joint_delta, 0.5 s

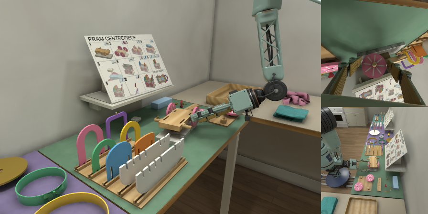R joints 30 62 137 133 75 12, 724 -126 69, 82 34 -46, -15 90 41, 105. Torso joints 192. Base. Camera 302 731 462, 57 -75 -34, -80 -61 0

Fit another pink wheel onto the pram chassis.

R528496513464505487507
